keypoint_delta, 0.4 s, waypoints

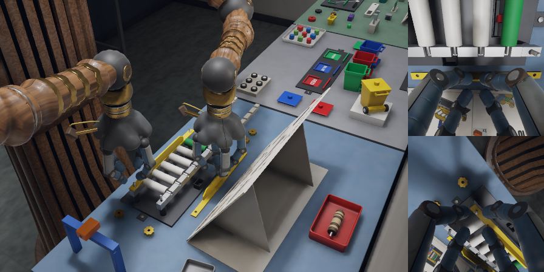R -202 706 734, 0 100 0, 48 0 88, 37, tips 0 -29 179, 28 0 179, 0 28 179, -28 0 179. L 21 765 806, 0 100 0, -22 0 98, 24, tips 0 22 179, 22 0 179, 0 -21 179, -22 0 179. Base. Camera 827, -2 63 77, 100 3 0

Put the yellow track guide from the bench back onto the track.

R464554450535500491464499513t500500500i500500500m500500500r500500500 L499500501502499494500499503t500500500i500500500m500500500r500500500 B500500500
